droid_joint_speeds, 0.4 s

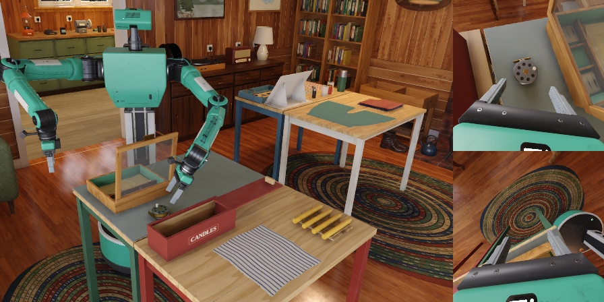R joints 101 47 -120 88 -81 69 -65, 635 -334 963, 0 -1 -100, -98 -21 0, 80. L joints 73 25 -90 49 114 -61 -69, 764 162 866, 6 -52 -85, -99 -13 1, 94. Torso joints 691. Base. Camera 2232 125 1696, -90 16 -39, 16 99 4

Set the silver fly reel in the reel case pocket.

[0.00, 0.00, 0.00, 0.00, 0.00, 0.00, 0.00, 0.28, -0.03, -0.15, 0.05, -0.21, 0.05, -0.01, -0.11, 0.15, -0.001, 0.000, 0.000, 0.000]
